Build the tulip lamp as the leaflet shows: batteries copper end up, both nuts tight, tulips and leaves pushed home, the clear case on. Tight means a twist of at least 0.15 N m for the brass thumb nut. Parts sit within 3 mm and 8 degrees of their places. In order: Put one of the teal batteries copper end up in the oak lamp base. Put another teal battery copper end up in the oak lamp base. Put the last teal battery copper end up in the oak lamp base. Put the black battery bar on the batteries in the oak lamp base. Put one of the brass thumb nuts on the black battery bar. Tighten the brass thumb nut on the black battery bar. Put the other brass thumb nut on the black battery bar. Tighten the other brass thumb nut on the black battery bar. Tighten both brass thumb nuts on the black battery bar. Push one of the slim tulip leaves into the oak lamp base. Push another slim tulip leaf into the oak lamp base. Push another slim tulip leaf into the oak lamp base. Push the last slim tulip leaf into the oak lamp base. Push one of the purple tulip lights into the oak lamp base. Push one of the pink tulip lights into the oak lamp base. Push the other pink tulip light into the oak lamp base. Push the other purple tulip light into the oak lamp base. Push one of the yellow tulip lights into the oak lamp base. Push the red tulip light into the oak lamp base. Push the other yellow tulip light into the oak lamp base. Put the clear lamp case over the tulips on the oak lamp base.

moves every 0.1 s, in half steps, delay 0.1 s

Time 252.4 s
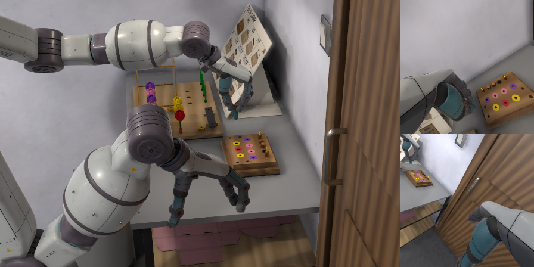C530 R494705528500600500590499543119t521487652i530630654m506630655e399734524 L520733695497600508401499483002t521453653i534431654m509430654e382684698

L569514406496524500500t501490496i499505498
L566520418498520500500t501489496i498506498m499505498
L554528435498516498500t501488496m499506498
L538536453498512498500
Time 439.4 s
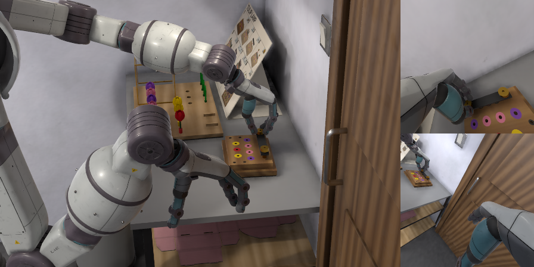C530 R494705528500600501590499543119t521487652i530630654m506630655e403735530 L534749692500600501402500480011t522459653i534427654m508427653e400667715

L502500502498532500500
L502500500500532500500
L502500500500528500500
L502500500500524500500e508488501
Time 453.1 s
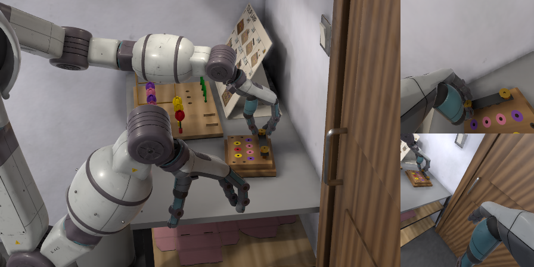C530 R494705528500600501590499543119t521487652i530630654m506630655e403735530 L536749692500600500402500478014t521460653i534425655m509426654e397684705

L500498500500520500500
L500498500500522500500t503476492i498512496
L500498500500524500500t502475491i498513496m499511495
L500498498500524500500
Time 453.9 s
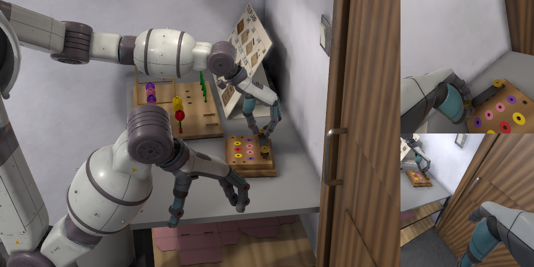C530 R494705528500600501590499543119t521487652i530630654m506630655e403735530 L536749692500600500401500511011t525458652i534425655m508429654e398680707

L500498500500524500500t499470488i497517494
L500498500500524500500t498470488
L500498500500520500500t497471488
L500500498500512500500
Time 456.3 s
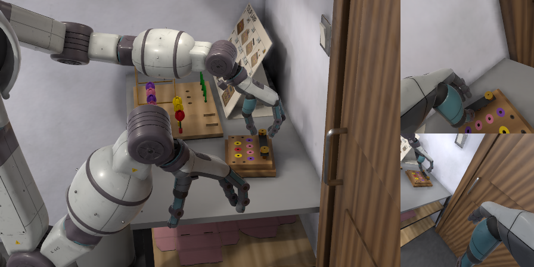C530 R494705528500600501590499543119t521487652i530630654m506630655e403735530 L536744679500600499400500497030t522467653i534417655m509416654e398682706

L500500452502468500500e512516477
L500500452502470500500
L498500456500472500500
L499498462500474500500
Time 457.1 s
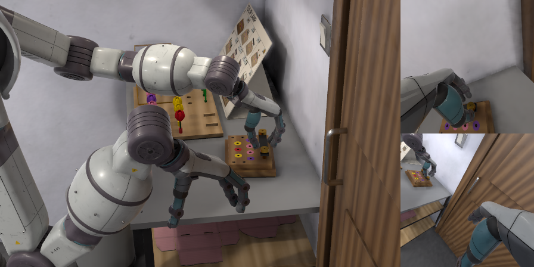C530 R494705527500600501590499543119t521487652i530630654m506630655e403735530 L535746665500600500406500465030t522467653i534417654m509416654e402689696

L500520500
L500508500500500500500
L500502500
L500500500
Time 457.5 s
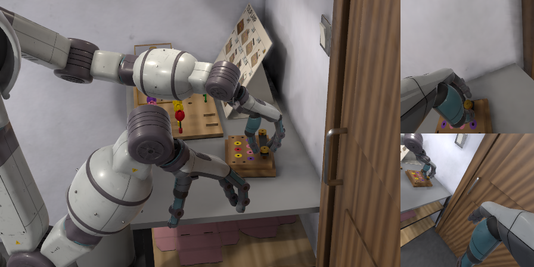C530 R494705528500600501590499543119t521487652i530630654m506630655e403735530 L535749665500600500407500464030t522467653i534417654m509416654e402690695

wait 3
Lt500499500i500502500m500502500
L502500500500502498500t500496500i500505500m500505500
L502500500500504498500t500492500i500508500m500509500
L500500500500504500500t500490500i500510500m500511500
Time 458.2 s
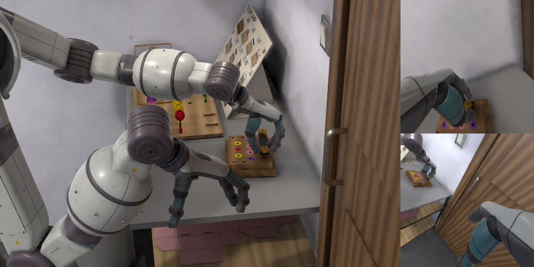C530 R494705528500600501590499543119t521487652i530630654m506630655e403735530 L536749665500600500406500466022t522464653i534421655m509421654e402690695

L500500500500504500500t500491500i500505500m500505500
L500500500500506500500t500501500i500501500m500501500
L500502500500508500500t501489496i499505498m499505497
L500500500500510500500t502477491i498511495m499512494
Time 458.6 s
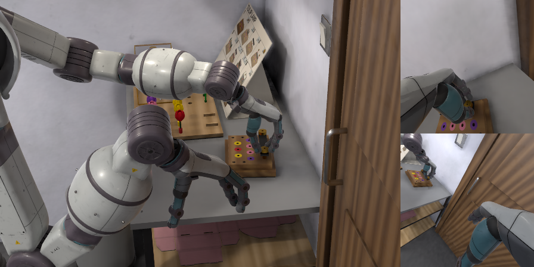C530 R494705528500600501590499543119t521487652i530630654m506630655e403735530 L536749665500600500405500470016t522461653i534425655m509424655e401690696

L500500500500516500500t503468487i497515494m499515492
L500498500498520500500
L500498500498522500500t503470488i497515495m499515493
L500498500500524500500
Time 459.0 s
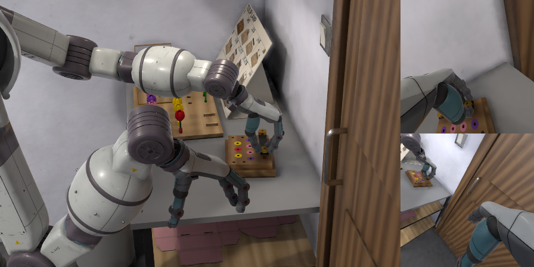C530 R494705528500600501590499543119t521487652i530630654m506630655e403735530 L535749665500600500402500483012t523458652i533426654m508426654e400688699

L502498500500524500500
L502498500500524500500e501480516
L500498500500524500500
L500498500498524500500
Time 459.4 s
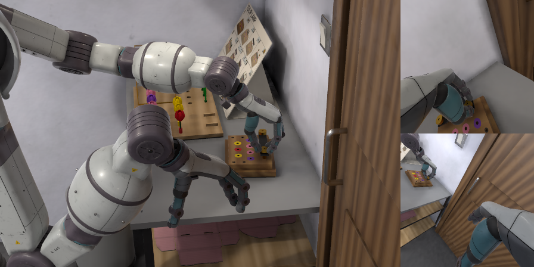C530 R494705528501600501590499543119t521487652i530630654m506630655e403735530 L535749665500600501400500500012t524458652i533426654m508427653e401685701

L502500500498524500500
L502498498500524500500t500470488i498516494m500513494
L500498498500522500500
L500500498500518500500
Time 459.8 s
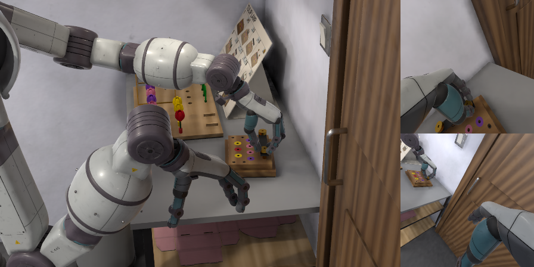C530 R494705528500600501590499543119t521487652i530630654m506630655e403735530 L535749665500600500401500517011t524458652i534426654m508427654e401682703

L502500498500512500500t498471488
hold
hold
hold
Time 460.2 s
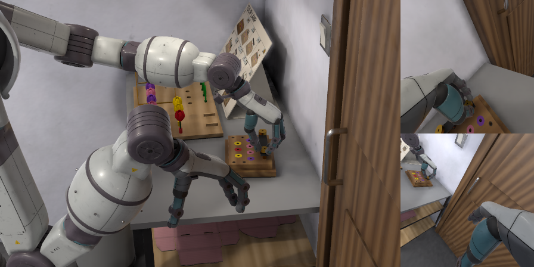C530 R493705528500600501590499543119t521487652i530630654m506630655e403735530 L535749665500600500402500522011t524458652i534427654m508427654e402682703

L500498500498504500500
L500498500498510500500
L498500500498516500500
L498498500500520500500
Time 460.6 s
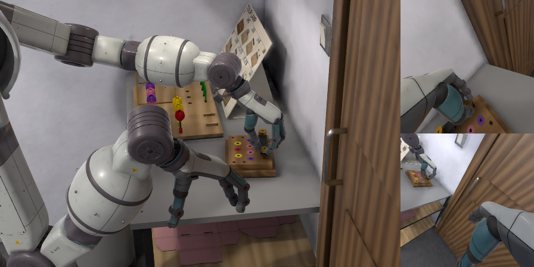C530 R494705528500600501590499543119t521487652i530630654m506630655e403735530 L535749665500600499404500528011t524458652i534427654m508427654e402681704

L498500500500520500500
L500500498500520500500
L500498498500520500500t497471488
L500498500500522500500
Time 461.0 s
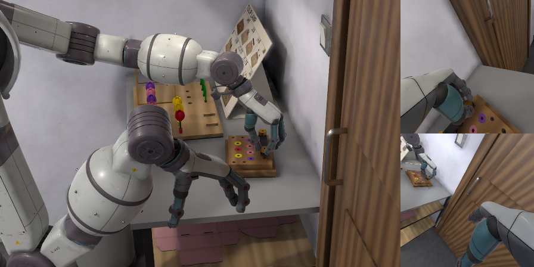C530 R494705528500600501590499543119t521487652i530630654m506630655e403735530 L535749665500600500409500542011t523458652i534427654m508427654e403680703

L500500500500522500500
L500500500500520500500
L500498500500520500500
L500500500500522500500
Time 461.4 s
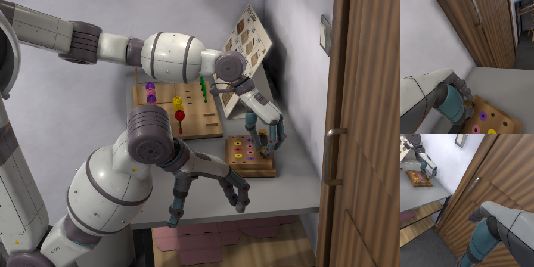C530 R494705528500600501590499543119t521487652i530630654m506630655e403735530 L535749665500600499417501555011t523458652i535427654m508427654e405679702

L500500498500522500500
L500500498500520500500
L500500498500518500500
L500498498500516500500
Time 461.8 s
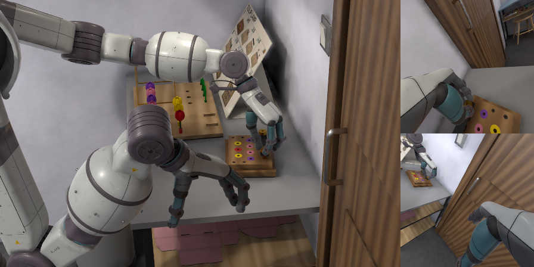C530 R494705528500600500590499543119t521487652i530630654m506630655e403735530 L535749665501600499425501567011t523458652i534427654m508427654e408679700

L500498498500510502500
hold
L500498498500502500500
Lt496471488
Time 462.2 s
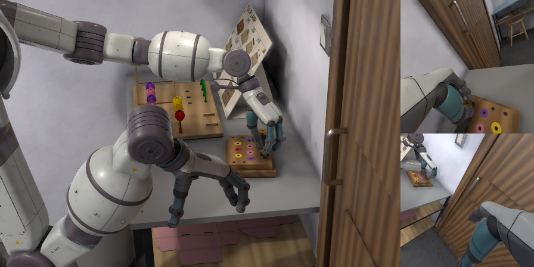C530 R494705528500600501590499543119t521487652i530630654m506630655e403735530 L535749665500600499428501570011t523458652i534427654m508427654e409678700

hold
L500500498500502500500
L500500498502510500500
L500500498504520502500
L500500498502526502500e525484486
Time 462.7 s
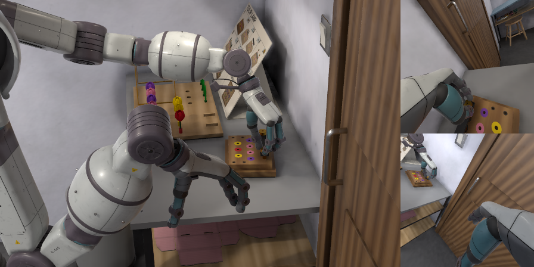C530 R493705528500600501590499543119t521487652i530630654m506630655e403735530 L535749665500600500432500573011t523458652i534427654m508427654e411678698

L500500500502530500500
L500500500500528500500
L500500500500526502500
L500500500500516502500
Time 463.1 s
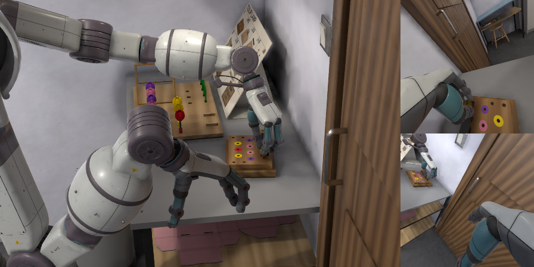C530 R494705528500600500590499543119t521487652i530630654m506630655e403735530 L535749665500600500447500585011t523458652i534427654m508427654e416675695

hold
Lt495471488i496516494
hold
Lt496478492i497512496m500510496
Lt498493498i500504499m500504499
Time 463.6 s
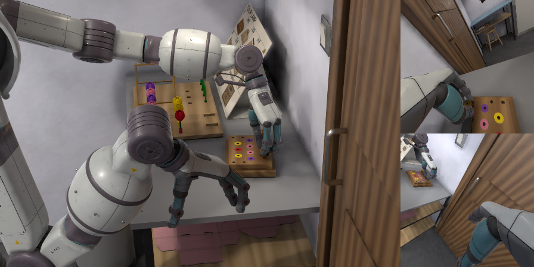C530 R494705528500600501590499543119t521487652i530630654m506630655e403735530 L535749665500600500451500587012t523458652i534426655m507427654e417675694

L500502500t500501500i501500500m500499500
Li501500500
L498498500t499500500i500499500
L498488500t499500500m500499500
L498476502t499502500i500497500m500497500
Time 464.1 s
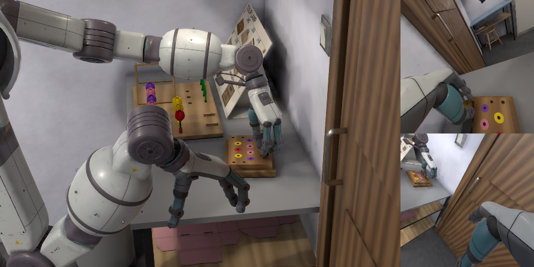C530 R494705528500600501590499543119t521487652i530630654m506630655e403735530 L535748665499600500451500587016t523461653i535424655m507425654e417675694

L500472504500494500500t499507500i500492499m501492500
L499480508500484500500i499492499m501492500
L499492512500476500500t499505500i499495500
L501498516500470498500m501498500
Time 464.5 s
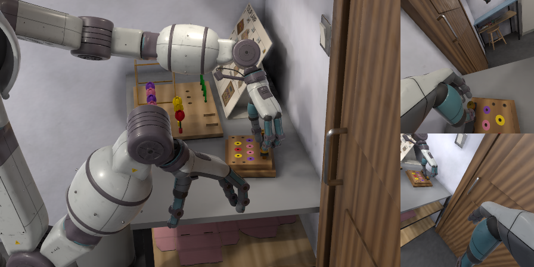C530 R493705527500600501590499543119t521487652i530630654m506630655e403735530 L535744667499600501443499582029t522467653i534417654m508417654e414674698

L503498514500468498500
L501500516500468500500e474500526
L501498514500468500500e476498524
L501498516500468498500e474500522
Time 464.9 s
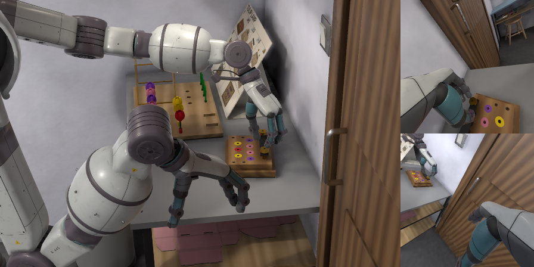C530 R494705528500600501590499543119t521487652i530630654m506630655e403735530 L536744670499600501425499566030t522467653i534417655m509417654e408675703

L501500514498468498500e476502520
L501500516498468498500
L501500516500468500500
L501498514500468500500
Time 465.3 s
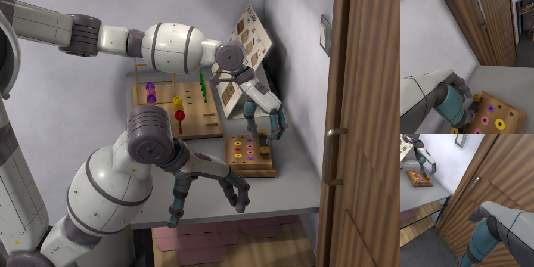C530 R493705528500600501590499543119t521487652i530630654m506630655e403736530 L536744673499600500412499547030t522467653i534417655m509417654e404675707

L501498516500468498500
L499502514500468498500
L501502514500468500500
L503498516500468500500
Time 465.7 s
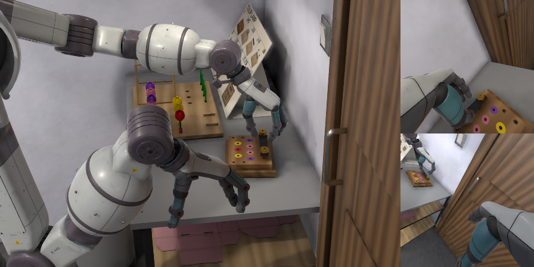C530 R493705528500600501590499543119t521487652i530630654m506630655e403735530 L536744676500600500403500524030t522467653i534417655m509417654e401676708

L501500516502468500500
L501500516502468498500
L501500516500468498500
L501498516500468500500e496506498
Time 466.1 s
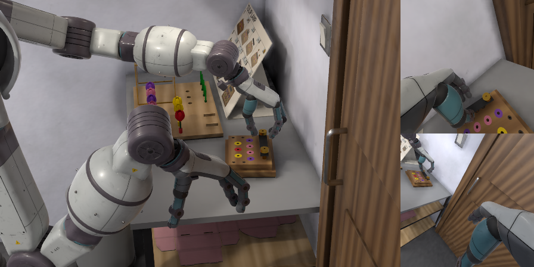C530 R494705528500600501590499543119t521487652i530630654m506630655e403735530 L536743680500600500400500501030t522467653i534417655m509417654e399678708

L501500514502468500500e500504496
L503500514502468500500
L501502514500468500500
L501500514500466500500
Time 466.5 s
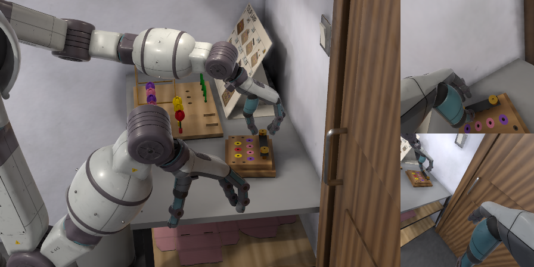C530 R494705528500600501590499543119t521487652i530630654m506630655e403735530 L536744683500600500403500477030t522467653i534417655m509417654e399680707

L501498514502466500500
L501500514502468500500
L501500514502468500500
L501502516502468500500
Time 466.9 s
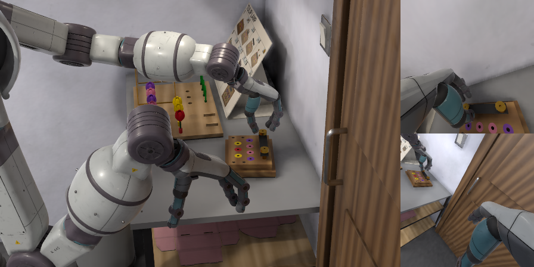C530 R494705528500600501590499543119t521487652i530630654m506630655e403735530 L536743686500600500411500454030t522467653i534417655m509417654e400682704

L501500514502468500500
L501500514500470500500e515500485
L501500512500472500500e515498487
L503500512502476500500
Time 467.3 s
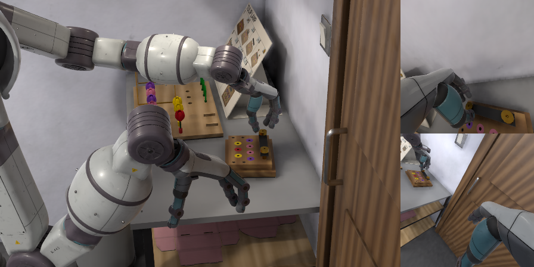C530 R494705528501600501590499543119t521487652i530630654m506630655e403735530 L536743690501600500423500436030t522467653i534417655m509417654e403683701

L501512506502484502500
L502518504502490500500
L500522502
L498524502
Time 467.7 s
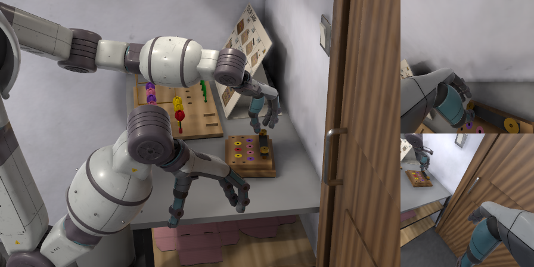C530 R494705528500600501590499543119t521487652i530630654m506630655e403735530 L537746691500600501429501429030t522467653i534417655m509417654e404684698

L500516500
hold
L500502498
hold
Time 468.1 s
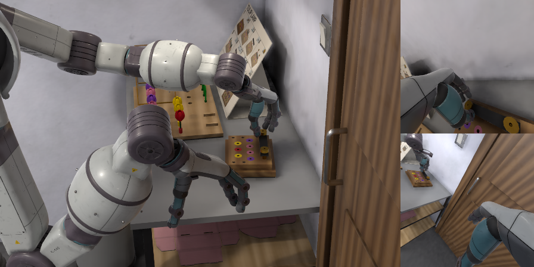C530 R494705528500600501590499543119t521487652i530630654m506630655e403735530 L537748691501600501429501429030t522467653i534417655m509417654e404685698

hold
hold
L500502500498500502500t499499500i500502500m500501500
L498504498498502502500t499496500i500505500m500504500
Lt499492500i500508500m500508500
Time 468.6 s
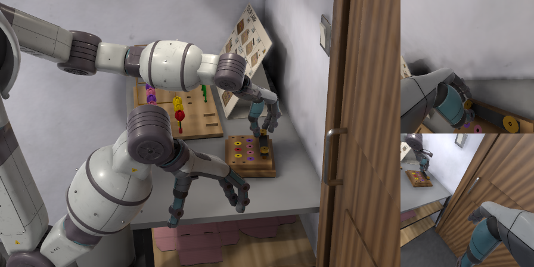C530 R494705528500600501590499543119t521487652i530630654m506630655e403735530 L536749690500600500429500430028t521466653i534419655m509418654e404685698

L498502498500504500500t500490500i500510500m500510500
L500500500500504500500t500491500i500505500m500504500
L500500500500506500500t500502501i500501500m500501500
L500500500500508500500t501491497i499506498m500505497
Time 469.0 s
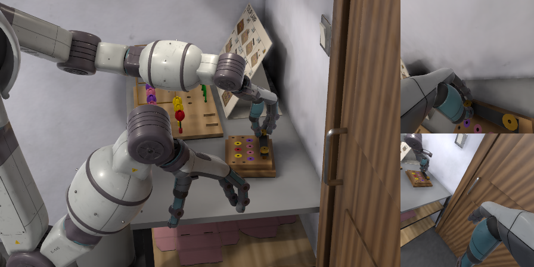C530 R494705528500600501590499543119t521487652i530630654m506630655e403735530 L536749690500600500427500432016t521460654i534425655m509423655e404685698

L500500500500510500500t503478492i498512496m499512495
L500500500498516500500t504469487i497517494m499516493
L500498500498522500500
L500498500500526500500t502475491i497514495m500513495
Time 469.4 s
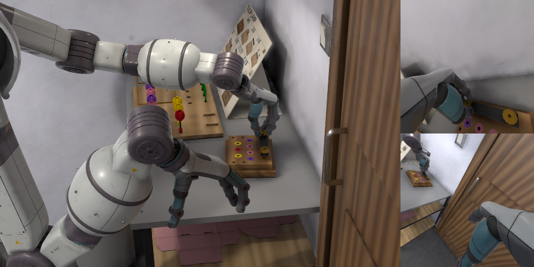C530 R494705528500600501590499543119t521487652i530630654m506630655e403735530 L536749690499600500420499441012t523458652i534426655m508426654e402685700

L500498498500526500500t500476491m500512495
L500498498500526500500t500473489i497516494m499513494
L500498498498524500500t499469487i497518493m499514493e492488519
L500498498498518500500m499513494
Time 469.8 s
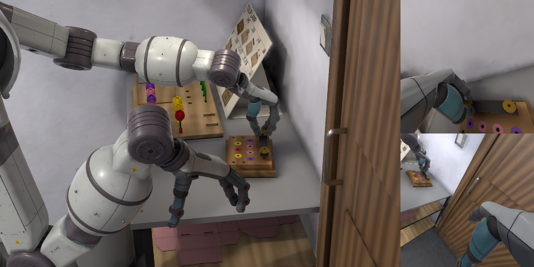C530 R494705528500600501590499543119t521487652i530630654m506630655e403735530 L536749690499600500410499456012t525458653i534425655m508427654e400683704

L500500500502494500500t498470488
L500498500502488500500t497470488
hold
hold
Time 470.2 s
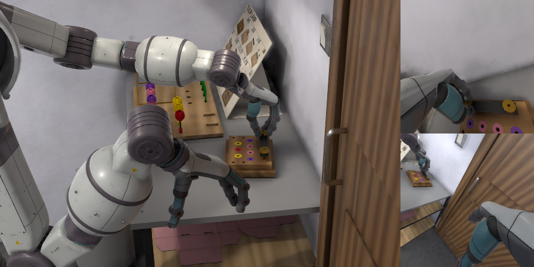C530 R494705527500600501590499543119t521487652i530630654m506630655e403736530 L536749690499600501412500453011t525458653i535426655m508427654e401683703

hold
L500500502498510500500t497471488
L498498502498520498500
L498498502500526498500t496471489i496517494m500511495
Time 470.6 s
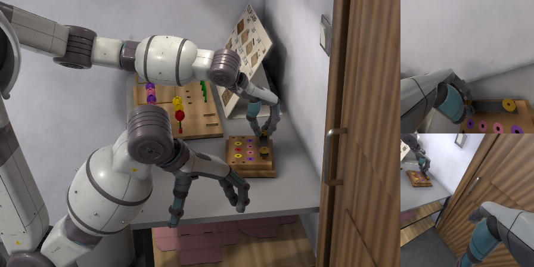C530 R494705528500600501590499543119t521487652i530630654m506630655e403735530 L536749690500600500409500459011t525458653i535425655m508428654e400683704

L500498502500528500500
L500498502500528500500t494472488
L500500500500492500500
hold
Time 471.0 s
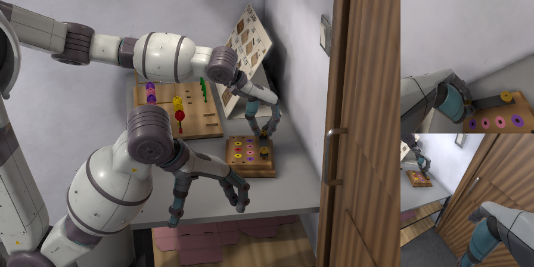C530 R494705528500600501590499543119t521487652i530630654m506630655e403735530 L536749691500600500405500468012t526458653i533425655m508428654e399682706

L500500498500490500500t493472489
hold
hold
Lt496484495i499510497m500506498
L498502500t500498500i500501500m500501500
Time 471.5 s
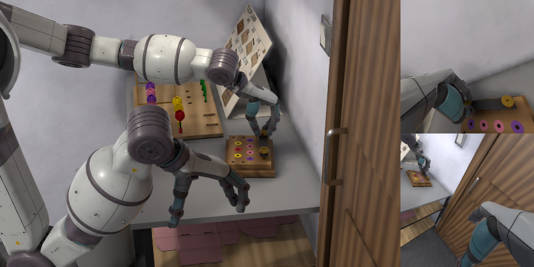C530 R494705528500600501590499543119t521487652i530630654m506630655e403735530 L536749690500600500407500463012t524458653i534425655m508427654e399683705

Lt500501500i500499500m500499500
L498498500
L500490498t499501499i499500499m500499499
L500478498i499500499
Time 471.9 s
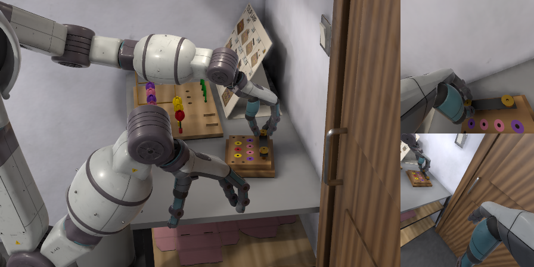C530 R494705528500600501590499543119t521487652i530630654m506630655e403736530 L536749690500600500407500464016t525460653i534422656m507425654e399682705

L500464498t499504499i499497499m500496499
L500460500t498505500i500494499m501494500
L500476500i500495500
Lt498502501i501498500m501497501
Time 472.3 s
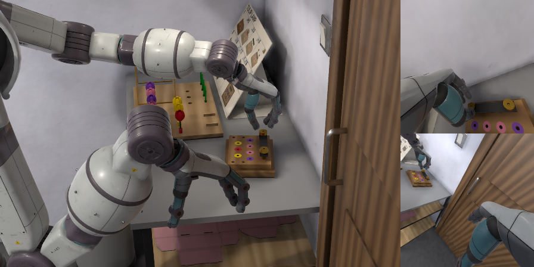C530 R493705527500600501590499543119t521487652i530630654m506630655e403735530 L536742690500600500407500464025t523464652i533418654m508420654e399680707

hold
hold
Lt499500500
Lt499505501i499493502m500504497
Lt499520503i497478504m499518483
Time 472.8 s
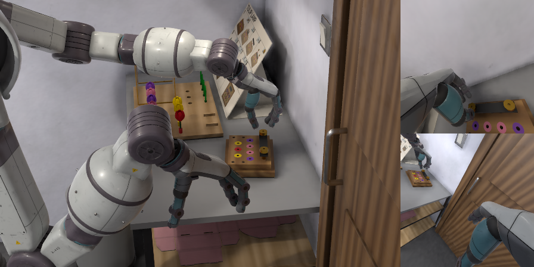C530 R494705528500600501590499543119t521487652i530630654m506630655e403736530 L536742690500600500407500464027t522465653i534418655m509419654e399680707

Lt499536501i493465501m499528460
Lt500539498i489462496m500523451
Lt501530497i492473495m501510461
Lt501517497i494486496m501499477
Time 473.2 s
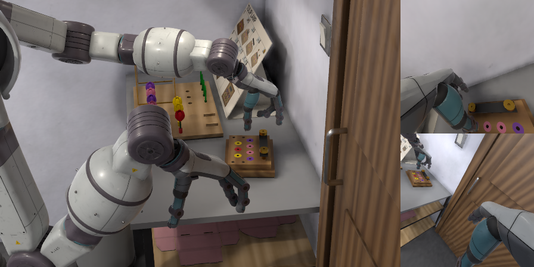C530 R494705528500600501590499543119t521487652i530630654m506630655e403736530 L536742690500600500407500464069t521502654i525379655m508447609e399680707

Lm500498490
Lm500499495
Lt500498501i500502501
L498496504t500494501i500505501
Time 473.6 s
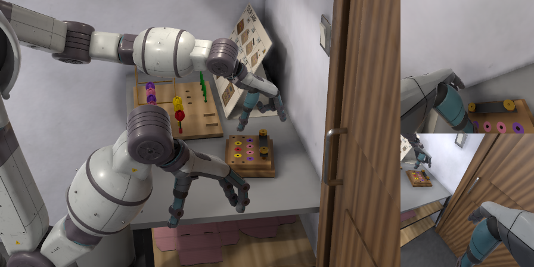C530 R494705528500600501590499543119t521487652i530630654m506630655e403736530 L536742690500600500407500464084t522513652i522373654m508446593e399680707

L493492509t500491501i500508501
L489486515500502500500t500489501i500510501
L484484519502502500500t500489500i500510500e484488523
L478482526502502498500i500510500e478486526
